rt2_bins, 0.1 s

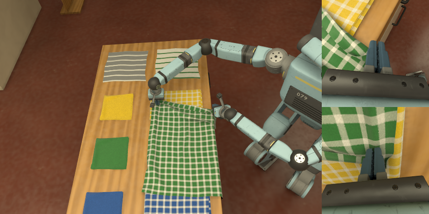R 564 -731 30, 0 0 -100, 71 -71 0, 2. L 362 -437 35, -23 -80 -55, -90 39 -20, 2. Camera 1197 166 1433, -35 -49 -80, -72 69 -10

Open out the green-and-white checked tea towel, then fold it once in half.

0 128 128 128 128 128 128 247 128 128 128 128 128 128 247
